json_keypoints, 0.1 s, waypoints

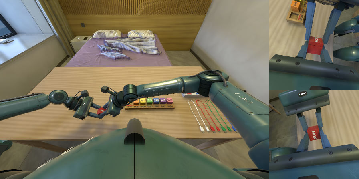R 347 166 113, -1 71 -70, 100 0 -1, 35. L 346 187 87, 0 -71 -70, -100 0 0, 36. Base. Head 0 48. Camera 108 0 551, 67 0 -74, 0 -100 0
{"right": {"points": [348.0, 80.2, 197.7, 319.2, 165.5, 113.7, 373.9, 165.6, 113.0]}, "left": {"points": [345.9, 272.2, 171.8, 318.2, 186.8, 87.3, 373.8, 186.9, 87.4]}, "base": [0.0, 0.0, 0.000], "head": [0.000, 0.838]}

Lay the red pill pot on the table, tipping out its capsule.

{"right": {"points": [347.9, 71.5, 204.3, 336.1, 156.9, 120.2, 356.8, 157.0, 119.9]}, "left": {"points": [346.0, 272.5, 172.4, 335.7, 187.6, 87.5, 356.6, 187.5, 87.7]}, "base": [-0.4, -0.1, 0.000], "head": [0.001, 0.834]}
